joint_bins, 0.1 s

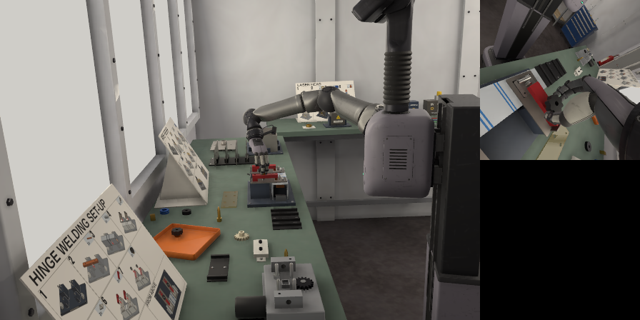R joints 115 52 45 65 -31 -91 -117, 483 -290 965, 0 0 -100, -44 90 0, 29, tips 13 16 105, 20 58 105, 5 57 106, -9 34 55. Torso joints 772. Base. Camera 111 1194 1403, 28 -93 -25, -96 -28 -5

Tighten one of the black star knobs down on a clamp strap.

136 138 126 142 126 146 153 34 129 139 124 127 123 126 128 123 126 128 128 127 128 128 128 128
